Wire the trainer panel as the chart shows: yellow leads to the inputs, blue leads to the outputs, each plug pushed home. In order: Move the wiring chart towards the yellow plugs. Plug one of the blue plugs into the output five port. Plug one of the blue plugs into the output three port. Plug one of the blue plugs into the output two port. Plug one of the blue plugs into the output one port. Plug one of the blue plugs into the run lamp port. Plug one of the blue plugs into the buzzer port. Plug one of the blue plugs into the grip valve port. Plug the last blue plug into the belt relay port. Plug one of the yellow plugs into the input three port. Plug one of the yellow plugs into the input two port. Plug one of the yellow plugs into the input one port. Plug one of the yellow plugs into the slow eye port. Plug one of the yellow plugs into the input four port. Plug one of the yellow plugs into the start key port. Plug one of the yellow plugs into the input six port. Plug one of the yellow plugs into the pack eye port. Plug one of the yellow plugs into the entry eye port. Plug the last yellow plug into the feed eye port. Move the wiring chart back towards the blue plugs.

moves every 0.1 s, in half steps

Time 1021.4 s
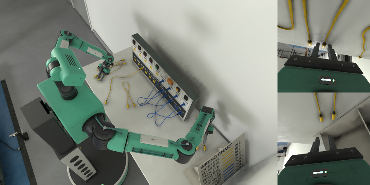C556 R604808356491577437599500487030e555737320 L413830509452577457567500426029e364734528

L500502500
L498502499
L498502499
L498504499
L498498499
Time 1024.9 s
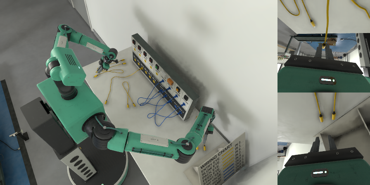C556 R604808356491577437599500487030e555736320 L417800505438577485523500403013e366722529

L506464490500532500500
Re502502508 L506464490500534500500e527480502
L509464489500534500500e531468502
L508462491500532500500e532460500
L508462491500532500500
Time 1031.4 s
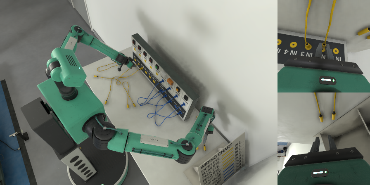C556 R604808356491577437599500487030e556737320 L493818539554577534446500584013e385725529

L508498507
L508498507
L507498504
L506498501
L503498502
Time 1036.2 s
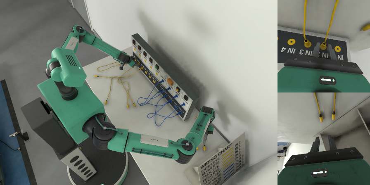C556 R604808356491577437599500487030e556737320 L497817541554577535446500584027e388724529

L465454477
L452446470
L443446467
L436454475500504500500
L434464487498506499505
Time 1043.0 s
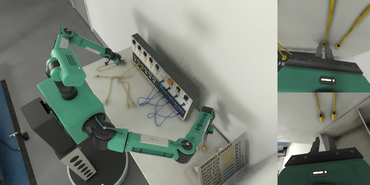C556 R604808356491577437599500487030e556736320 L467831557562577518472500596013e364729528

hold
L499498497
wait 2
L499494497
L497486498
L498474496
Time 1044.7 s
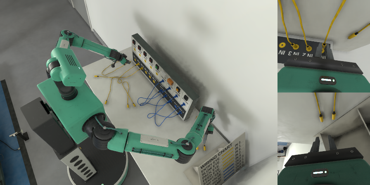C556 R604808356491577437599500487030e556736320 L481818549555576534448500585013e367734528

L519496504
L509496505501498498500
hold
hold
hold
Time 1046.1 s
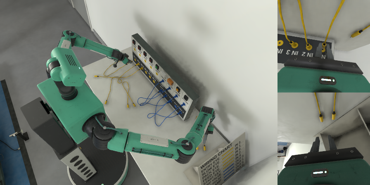C556 R604808356491577437599500487030e556736320 L483818550554576535446500584013e370734528

L505500507
L506500506
L506498506
L506498506
L504498505
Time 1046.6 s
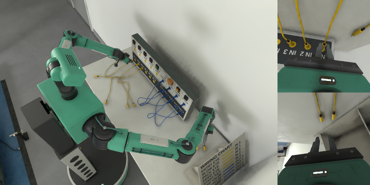C556 R604808356491577437599500487030e556736320 L485818552554576535446500584013e372734528

L505498503
L507496504
L507496504
L505498503
L503498502
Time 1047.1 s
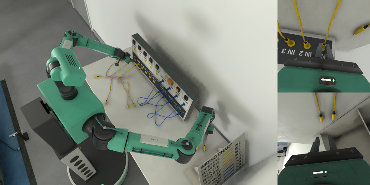C556 R604808356491577437599500487030e555736320 L487818553554576535446500584013e373734528

L502498501
L502498501
L503498502
L503498502
L505498503
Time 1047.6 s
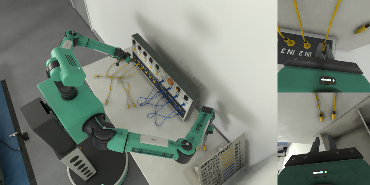C556 R604808356491577437599500487030e556736320 L488818554554576535446500584013e374734528

L506498506
hold
L503498506
L505498507
L507498508
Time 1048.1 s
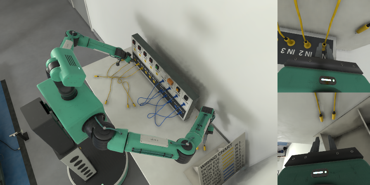C556 R604808356491577437599500487030e556736320 L489818554554577534447500584013e376734529

L507498508
L507498508
L508498509
L507498508
L507498508
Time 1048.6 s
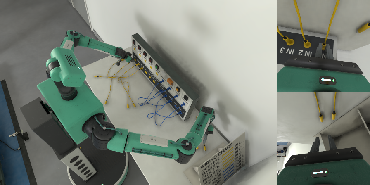C556 R604808356491577437599500487030e556736320 L490818555554577534446500584013e377734529

L508498509
hold
L510500510
L512500511
L499500502501500498500
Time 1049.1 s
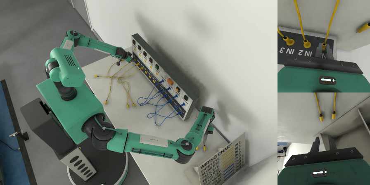C556 R604808356491577437599500487030e556736321 L490818555554577534446500584013e377734529

hold
hold
hold
hold
hold
L497500501
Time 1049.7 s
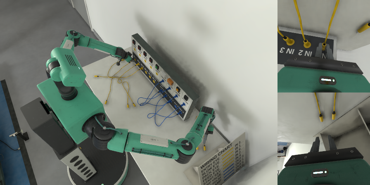C556 R604808356491577437599500487030e556736320 L490818555554577534447500585013e377734529

L496500500503500499500
hold
hold
hold
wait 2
L496500500500498500515
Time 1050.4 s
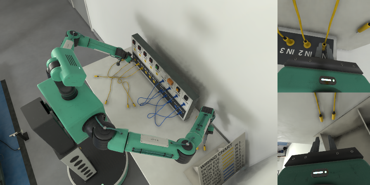C556 R604808356491577437599500487030e555736320 L490818555555576535447499585013e376735529

L496500500500498500514
L496498500
hold
hold
hold
L499492495500502500500
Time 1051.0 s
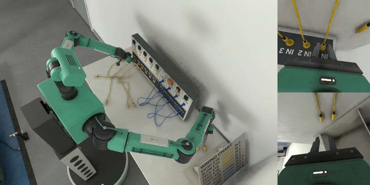C556 R604808356491577437599500487030e555736320 L489818555554576535446499584027e376735528

L496484491
L483472486
L473460480
L459452474
L451448469
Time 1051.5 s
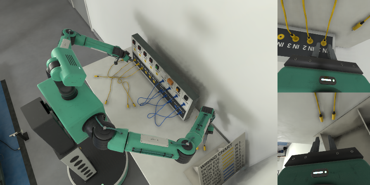C556 R604808356491577437599500487030e556736320 L484810551555576535447499585027e368731529

L444454470
L441460478500502500505
L440470500
L442480520
L448492542
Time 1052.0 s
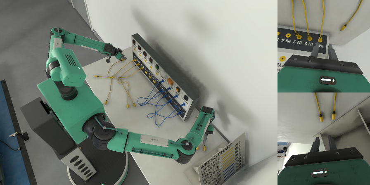C556 R604808356491577437599500487030e556736320 L469801548555576535447499585032e351727526

L455502557497502501500
L467512564497508501500e488490497
L481520561500512500500
L495524553500514500500
L504526541500514500500
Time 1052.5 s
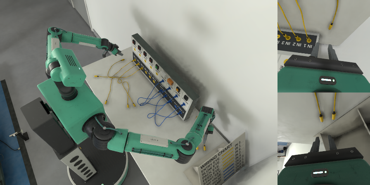C556 R604808356491577437599500487030e556737320 L462805564557577529454500589032e348725525

L506520529500510500500
L504512516500506500500
L500502507501504498500
hold
hold
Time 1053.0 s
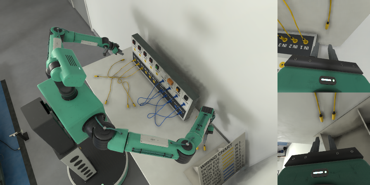C556 R604808356491577437599500487030e556737320 L464808568559576526460501591032e351726526

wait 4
L499500497
hold
L499498497
hold
hold
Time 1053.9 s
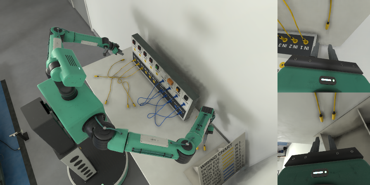C556 R604808356491577437599500487030e556737320 L464808568559576526460500591032e351726526

L498502499
L498510499500500500503
L498522499
L498532499500498500495
L500540500
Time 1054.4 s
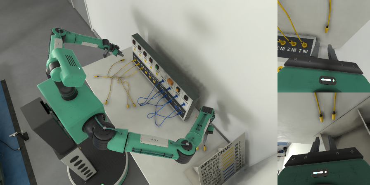C556 R604808356491577437599500487030e556737320 L464813569559576526459501591030e353727526

L500546500e529512505
L500546500502498501500
L497546501
L496544500
L497536501
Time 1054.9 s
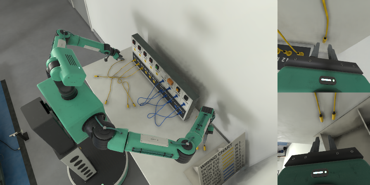C556 R604808356491577437599500487030e555736320 L463826569558577527458500591030e358732527

L499524497
L499514497
hold
hold
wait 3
L498500499
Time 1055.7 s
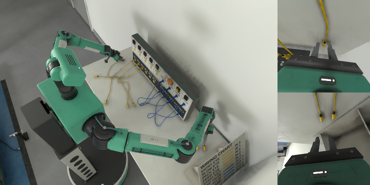C556 R604808356491577437599500487030e555736320 L464829569558577527458500591030e360734527

L498502499
L499504497
L499502497
L499502497
hold
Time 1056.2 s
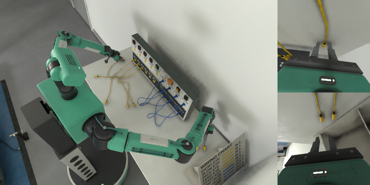C556 R604808356491577437599500487030e556736320 L464830569558577527458500591030e360734527

L498500499
L498500499
L499502497
L499502497
L499498497
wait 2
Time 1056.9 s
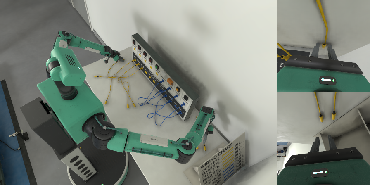C556 R604808356491577437599500487030e555736320 L463831569558577527458500591030e360734527

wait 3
L498498499500500500493
hold
L499498497500500500476
L499498497
hold
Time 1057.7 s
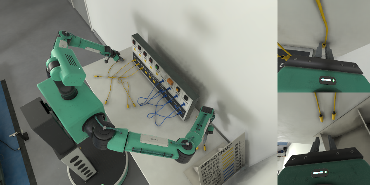C556 R604808356491577437599500487030e556736320 L463831569558577527458500591013e360734527

hold
L498490499
L498482499
L498468499
L498456496
L499440490500498500500
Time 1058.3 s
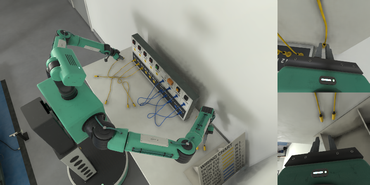C556 R604808356491577437599500487030e556736320 L463825569558577527458500591013e358732527

L501430482
L503426471500496500500
L504426461500496500500
L506428453500494500500
L508432447500494500500
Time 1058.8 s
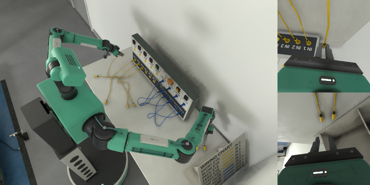C556 R604808356491577437599500487030e555736320 L464807561557577529455500589013e350726525

L508434442501494498500
L509438440500494500500
L516442440498494499500e505484503
L523448437498494499500
L530454436500496500500
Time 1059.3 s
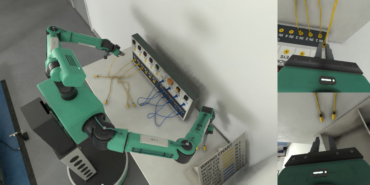C556 R604808356491577437599500487030e556737320 L468791546556577532449500586013e348723525

L535458435500496500500
L540466435
L544472440500496500500
L546482453
L550492466500498500500
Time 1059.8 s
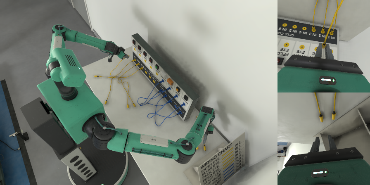C556 R604808356491577437599500487030e556737320 L479783531554577534447500585013e359722528

L551504488
L551510504e563500506
L545514514
L536512518
L523508516
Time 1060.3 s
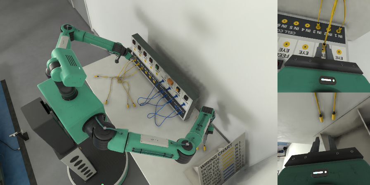C556 R605808356491577437599500487030e556737320 L492786532554577534446500584013e373722529

L513502510
L505498503
hold
hold
hold
